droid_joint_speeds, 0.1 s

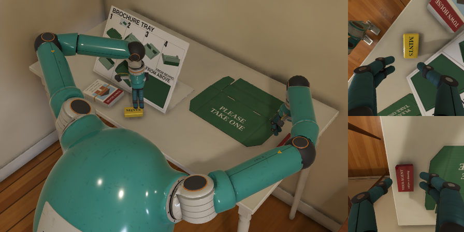R joints 110 53 -76 64 93 -88 -54, 645 -216 90, 1 -1 -100, 0 100 -1, 58, tips 0 -38 145, 12 37 147, -12 37 147. L joints 100 94 -76 119 96 -79 -90, 444 322 89, 1 0 -100, 75 66 0, 47, tips 0 33 145, 12 -32 146, -12 -32 146. Torso joints 381. Base. Camera -522 -670 1369, 54 46 -70, 64 -77 0

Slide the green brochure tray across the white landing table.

[-0.06, 0.66, 0.08, 1.46, 0.07, 0.01, 0.81, 0.53, 0.000, 0.000, 0.000, 0.000, 0.000, 0.000, 0.000, 0.000, 0.000, 0.30, -0.63, 0.06, 0.00, -0.01, -0.24, 1.20, 0.61, 0.000, 0.000, 0.000, 0.000, 0.000, 0.000, 0.000, 0.000, 0.000, -0.008, 0.000, 0.000, 0.00]
